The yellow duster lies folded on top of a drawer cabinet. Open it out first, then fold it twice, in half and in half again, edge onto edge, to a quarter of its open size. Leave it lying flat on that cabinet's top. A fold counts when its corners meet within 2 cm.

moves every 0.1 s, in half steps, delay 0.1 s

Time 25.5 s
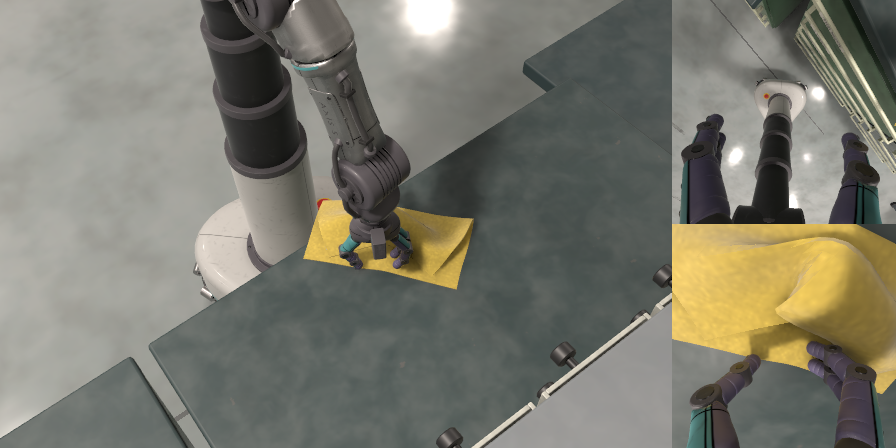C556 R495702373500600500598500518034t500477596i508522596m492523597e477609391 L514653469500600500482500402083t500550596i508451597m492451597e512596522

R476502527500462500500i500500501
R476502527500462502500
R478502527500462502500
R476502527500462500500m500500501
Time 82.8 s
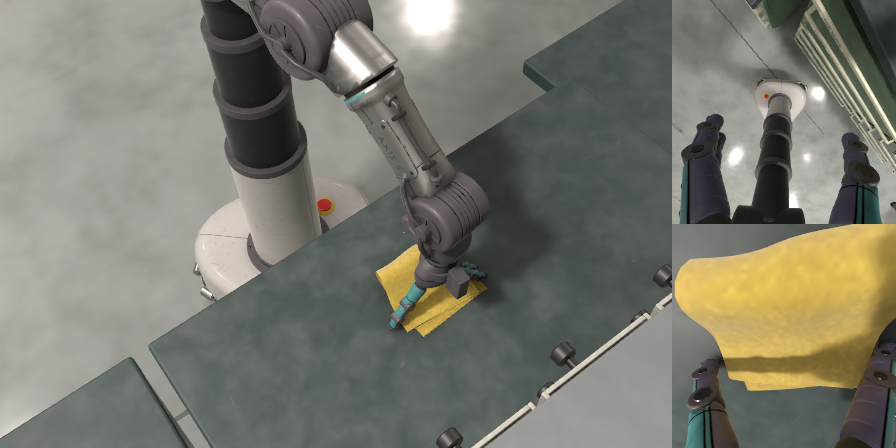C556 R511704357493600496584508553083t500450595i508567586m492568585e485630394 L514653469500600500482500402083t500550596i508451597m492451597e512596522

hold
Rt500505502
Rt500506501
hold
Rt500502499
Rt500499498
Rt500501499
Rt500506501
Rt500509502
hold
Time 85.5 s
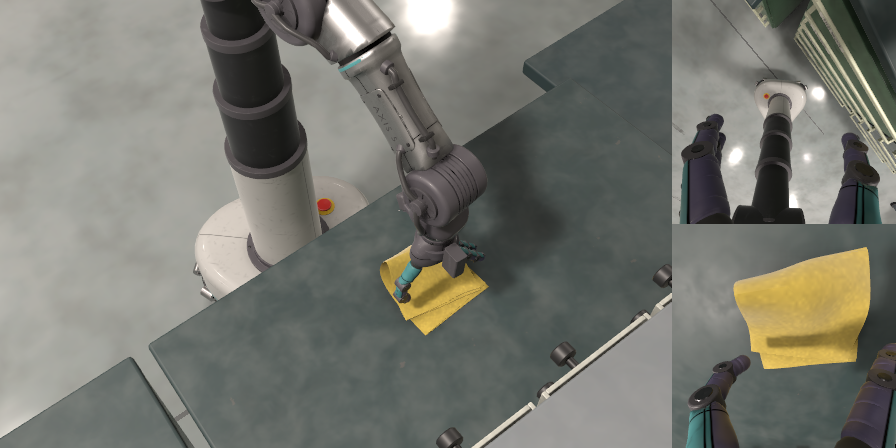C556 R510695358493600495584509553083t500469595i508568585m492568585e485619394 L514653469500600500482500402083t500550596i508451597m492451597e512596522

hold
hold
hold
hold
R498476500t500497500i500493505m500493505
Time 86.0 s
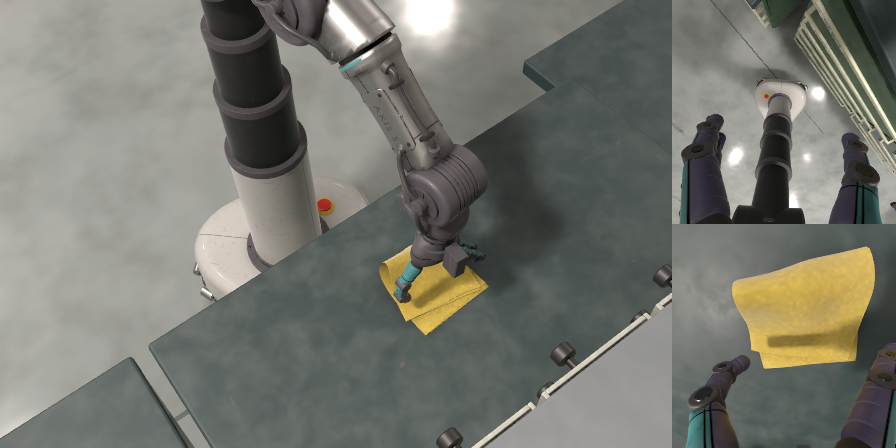C556 R510695358492600495584509553083t500469595i508568585m492568585e485619394 L514653469500600500482500402083t500550596i508451597m492451597e512596522

R498454502500496500500t500485502i500481512m500481512
R496460503502476500500t500483501i500482511m500482511
R494474503504452501500t500486500i500488506m500488506
R494486501504438499500t500493499i500496501m500496501
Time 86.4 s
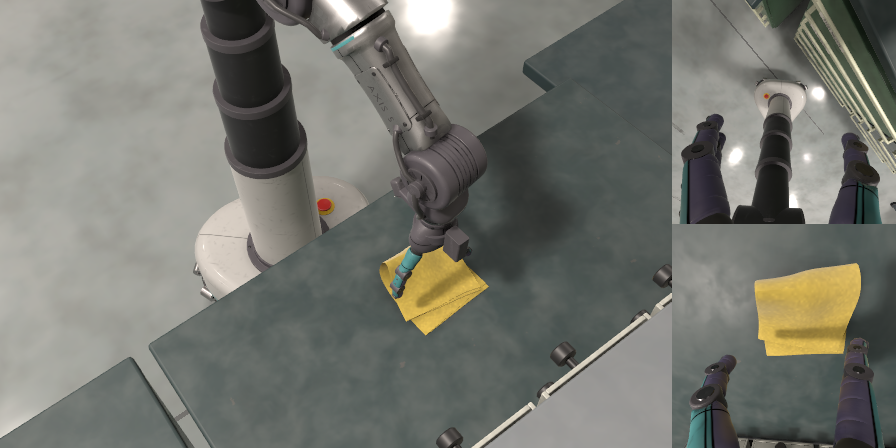C556 R509687359493600495572508568083t500453597i508549598m492549598e482611394 L514653469500600500482500402083t500550596i508451597m492451597e512596522

R494494503504432499500t500497499i500501499m500501499
R492498503504430499500i500502498m500502498
R494498503504430499500i500503498m500503498
R494500503504430499500i500503498m500503498
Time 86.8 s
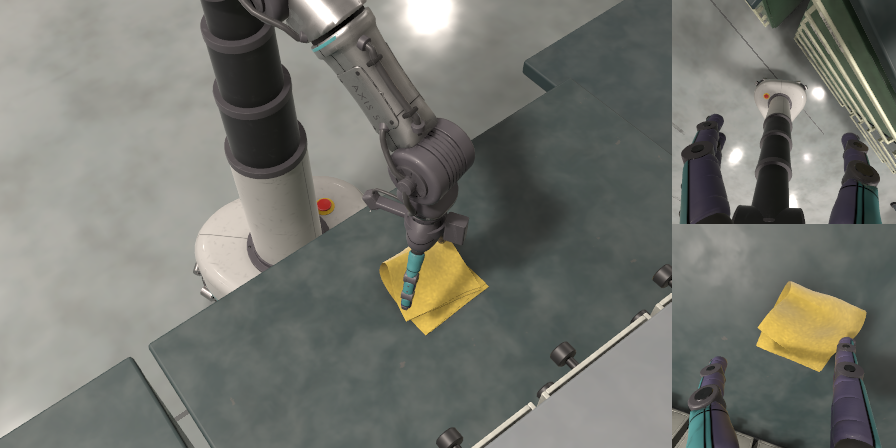C556 R508686359497600496528504596083t500450596i508546599m492546599e478609391 L514653469500600500482500402083t500550596i508451597m492451597e512596522

R492500503502430498500i500503498m500503498
R492500503504430499500i500503498m500503498
R492498503504430501500i500503497m500504497
R492502503504430501500
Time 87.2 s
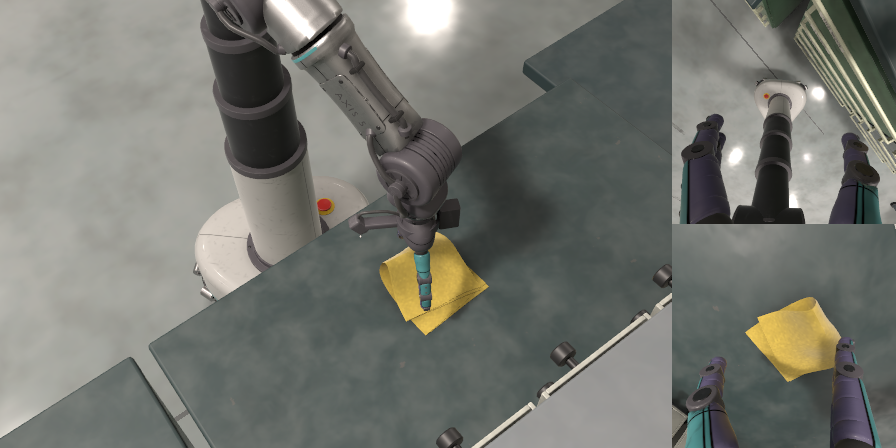C556 R506686360499600498474502597083t500450596i508547599m492546599e473608388 L514653469500600500482500402083t500550596i508451597m492451597e512596522

R494506503504434499500i500503498m500503498
R496512501502452498500
R496518501502472500500
R498512502500488500500
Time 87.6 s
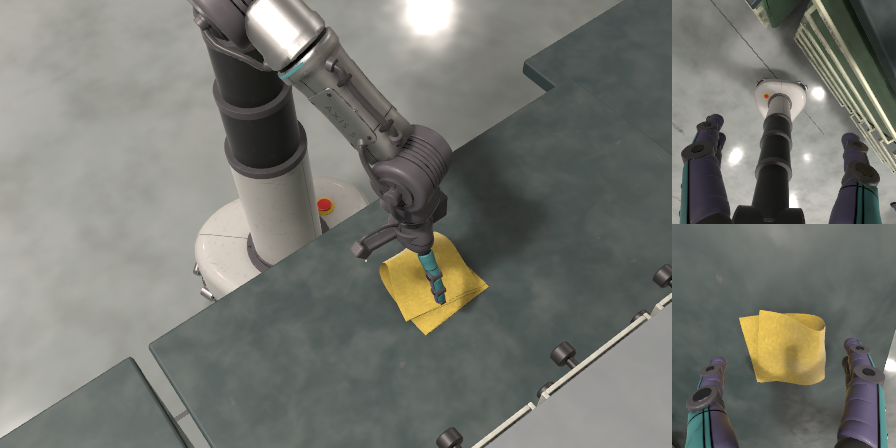C556 R505689360500600500440500580083t500450596i508550597m492549597e470611386 L514653469500600500482500402083t500550596i508451597m492451597e512596522

hold
hold
R506508499500500500500
R510516497
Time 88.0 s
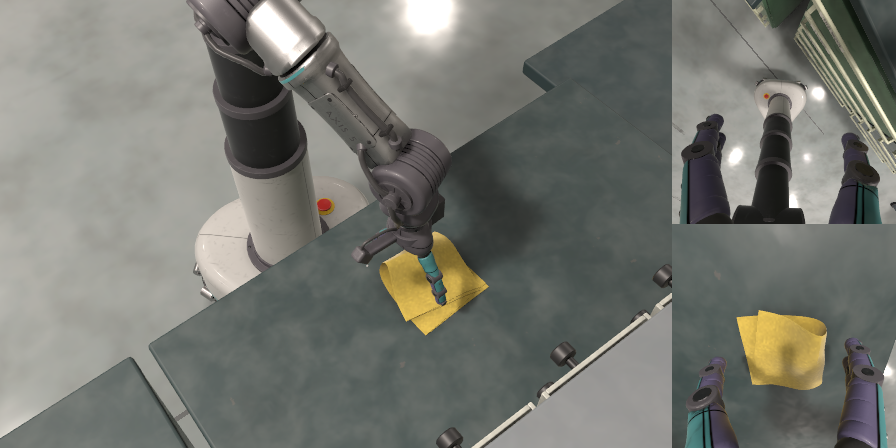C556 R506690360500600500439500579083t500450596i508550597m492550597e471612386 L514653469500600500482500402083t500550596i508451597m492451597e512596522

R511516495
R509512495
R507508493
R507506491
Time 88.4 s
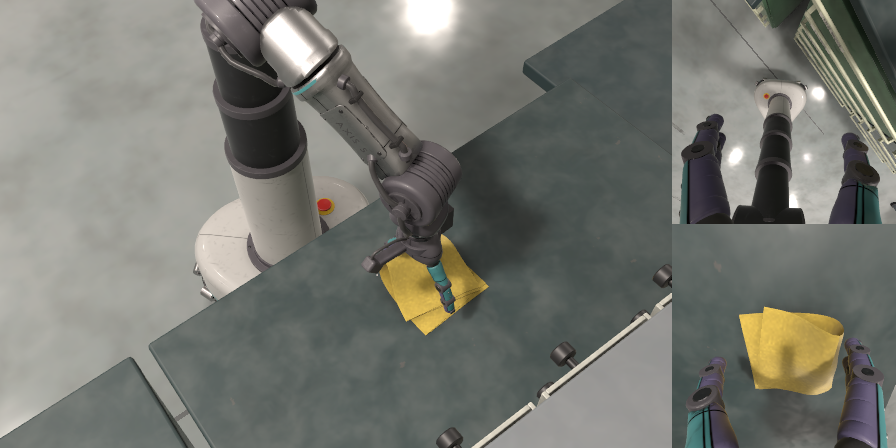C556 R508693359500600500439500579083t500450596i508550597m492550597e473616386 L514653469500600500482500402083t500550596i508451597m492451597e512596522

R507504491
R507504491
R507504491
R505506491
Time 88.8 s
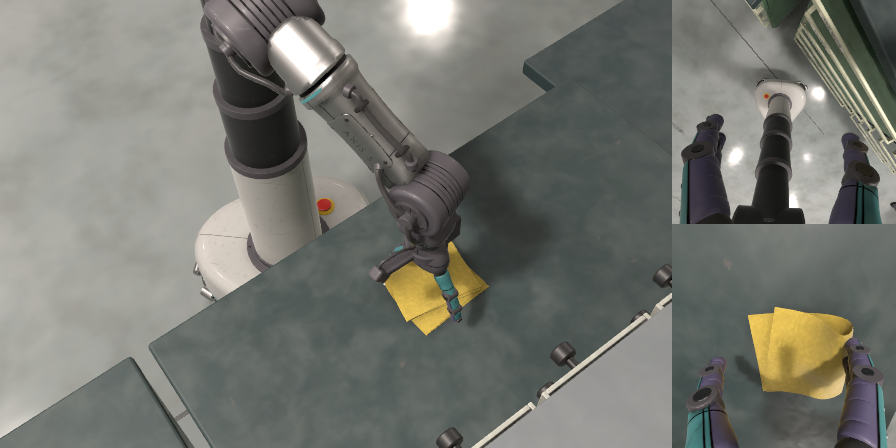C556 R510694357500600500439500580083t500450596i508550597m492550597e475620387 L514653469500600500482500402083t500550596i508451597m492451597e512596522

R505506491
R505506491
hold
hold
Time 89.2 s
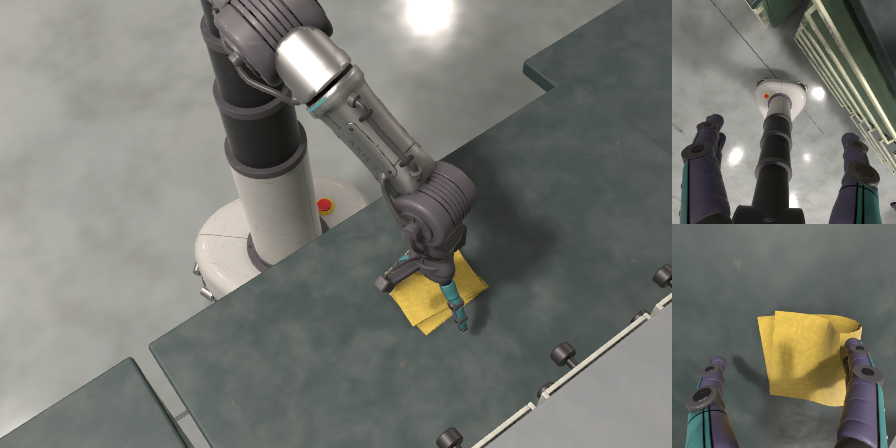C556 R511695355500600500439500579083t500450596i508550597m492550597e476623387 L514653469500600500482500402083t500550596i508451597m492451597e512596522

hold
R495496507
R492494513
R490496515
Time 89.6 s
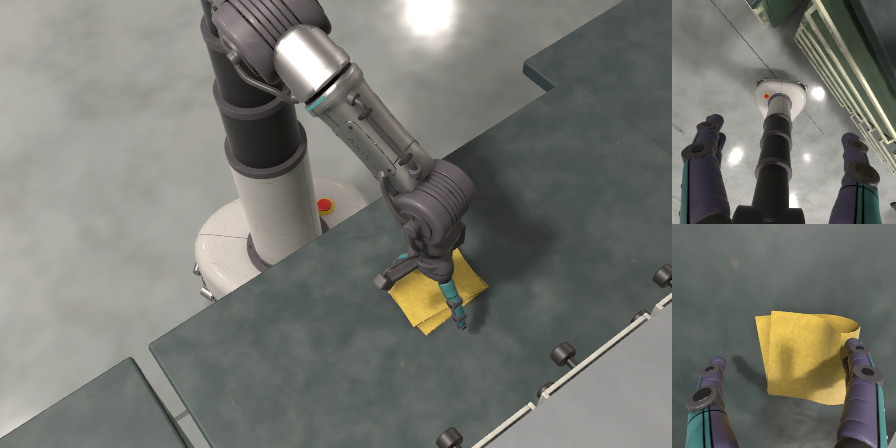C556 R510695356500600500439500579083t500450596i508550597m492550597e475621387 L514653469500600500482500402083t500550596i508451597m492451597e512596522

R490498513
R493502509
R496506503
R500508500
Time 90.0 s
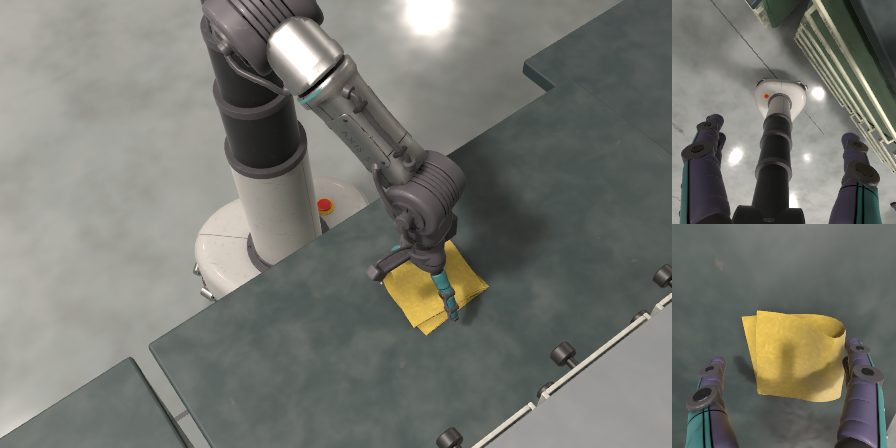C556 R508695358500600500439500580083t500450596i508550597m492550597e474619386 L514653469500600500482500402083t500550596i508451597m492451597e512596522

R502508498
R503508496
R503508496
R503508496
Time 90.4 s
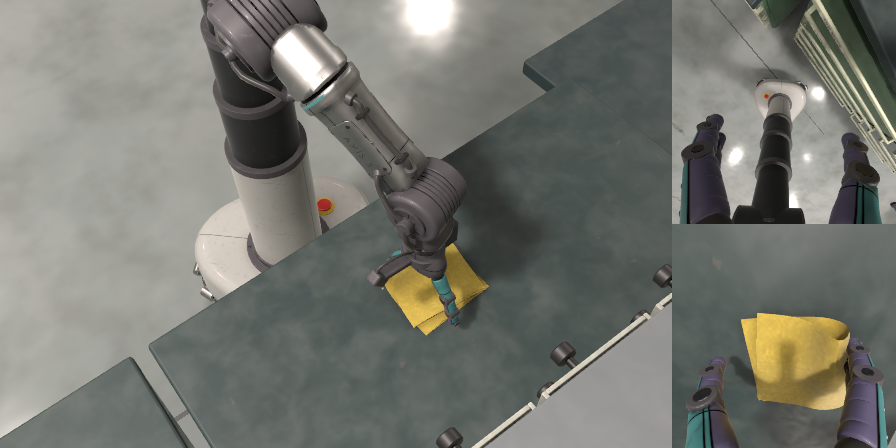C556 R509697358500600500439500580083t500450596i508550597m492550597e475621386 L514653469500600500482500402083t500550596i508451597m492451597e512596522

R503506496
hold
R500502500
hold
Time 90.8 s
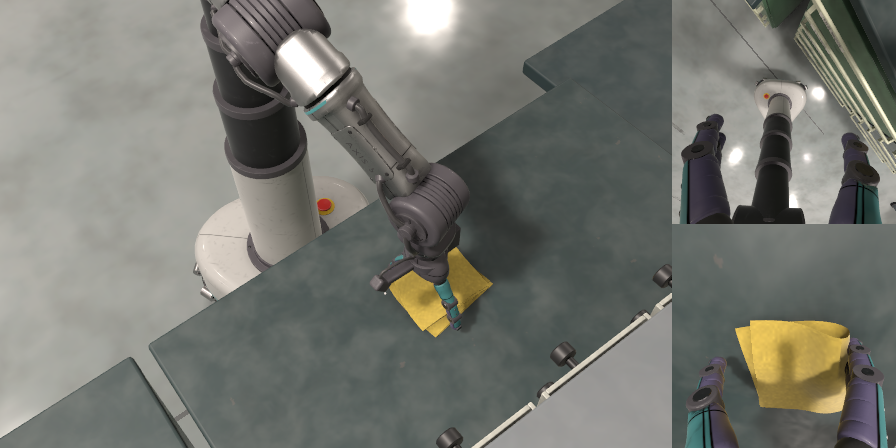C556 R509698357500600500439500579083t500450596i508550597m492550597e475623387 L514653469500600500482500402083t500550596i508451597m492451597e512596522

hold
R500492500
R500486498
R500484498
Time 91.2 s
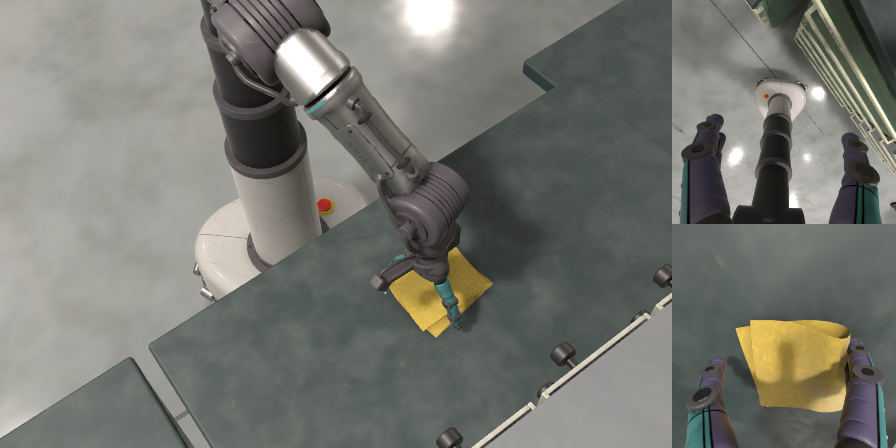C556 R509697357500600500439500579083t500450596i508550597m492550597e475622387 L514653469500600500482500402083t500550596i508451597m492451597e512596522

R500486498
R503488496
R503492494
R505496495
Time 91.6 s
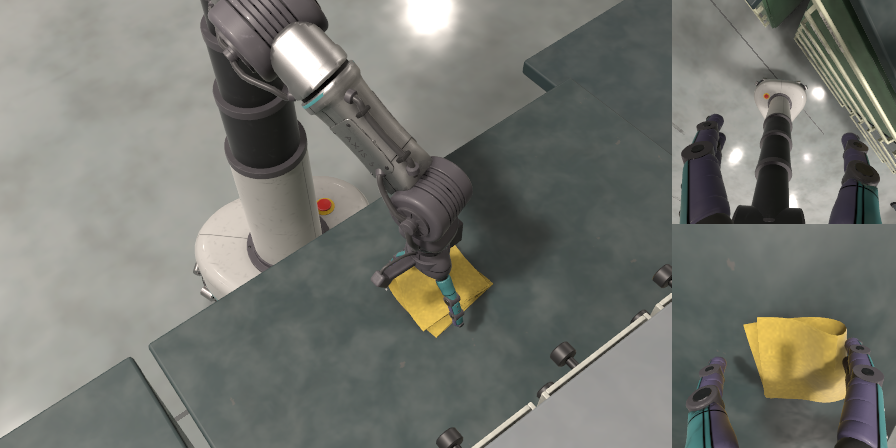C556 R510695356500600500439500579083t500450596i508550597m492550597e475621387 L514653469500600500482500402083t500550596i508451597m492451597e512596522

R505498495
R503498496
hold
hold
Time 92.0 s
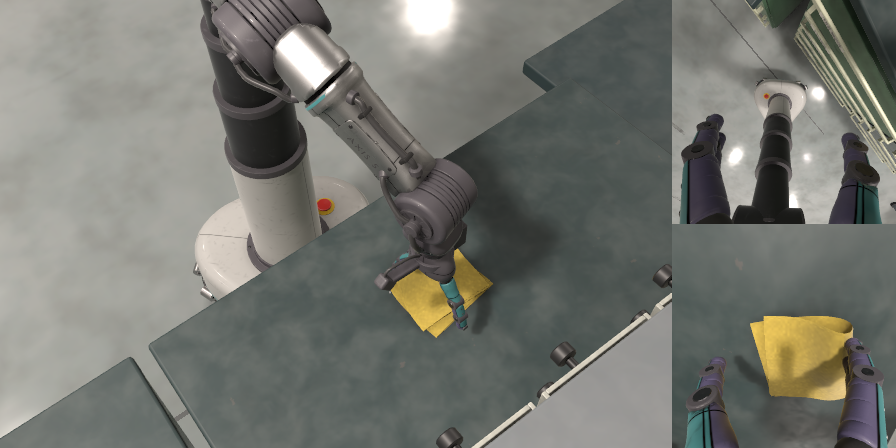C556 R511694355500600500439500579083t500450596i508550597m492550597e476622387 L514653469500600500482500402083t500550596i508451597m492451597e512596522

R500496500
R500492500
R500492500
R500494498
R503496496
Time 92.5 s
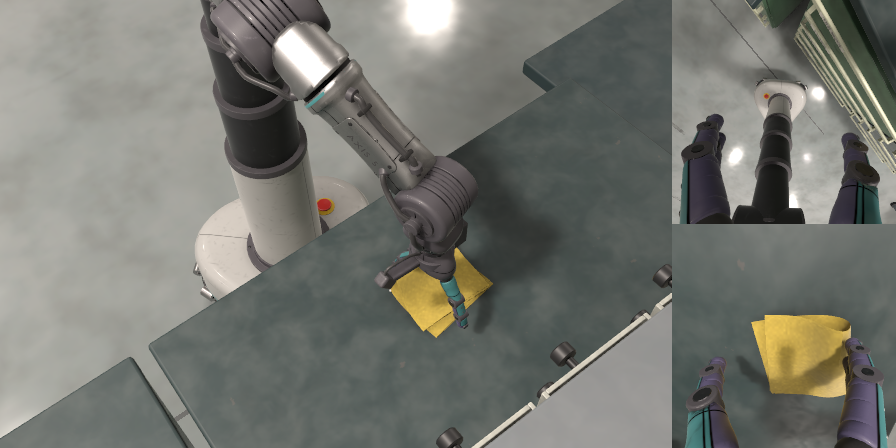C556 R511693355500600500439500580083t500450596i508550597m492550597e475621387 L514653469500600500482500402083t500550596i508451597m492451597e512596522

R503498496
R502500498
hold
hold
